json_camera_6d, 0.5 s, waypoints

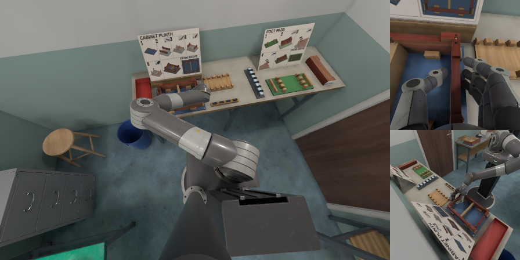R 23 -320 1037, -9 -40 91, 98 -17 2, 32, tips 0 -29 176, 30 27 178, 0 26 178, -30 26 178. Base. Camera 904, 0 -37 -93
{"arm": {"position": [0.023, -0.320, 1.037], "rotation": [-0.151, -0.901, -0.406, 0.984, -0.175, 0.022], "gripper": 0.032, "thumb": [0.000, -0.029, 0.176], "index": [0.030, 0.027, 0.178], "middle": [0.000, 0.026, 0.178], "ring": [-0.030, 0.026, 0.178]}, "base": [0.000, 0.000, 0.000]}

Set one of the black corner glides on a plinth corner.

{"arm": {"position": [0.039, -0.343, 0.957], "rotation": [-0.152, -0.901, -0.405, 0.984, -0.176, 0.022], "gripper": 0.032, "thumb": [0.000, -0.029, 0.176], "index": [0.030, 0.027, 0.178], "middle": [0.000, 0.027, 0.178], "ring": [-0.030, 0.026, 0.178]}, "base": [0.000, 0.000, 0.000]}
